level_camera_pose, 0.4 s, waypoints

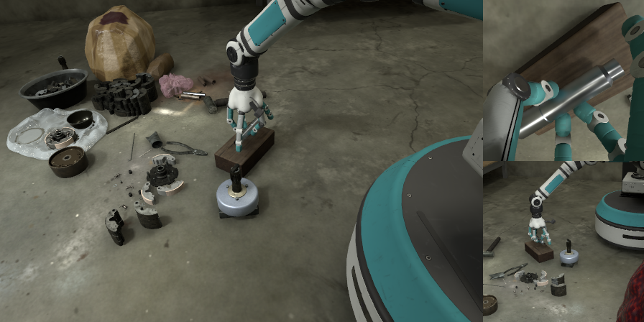R -12 579 788, 0 100 0, -84 0 55, 24, tips 0 -22 146, 89 -29 145, 12 15 147, -12 15 146, -94 -30 144. Camera 686, -3 67 74, 100 5 0
R497645447500600500416500555024t500500500i500500500m500500500r500500500l500500500

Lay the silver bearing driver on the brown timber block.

R495648447500600500416499555009t500514492m499488495r499491497l499500500
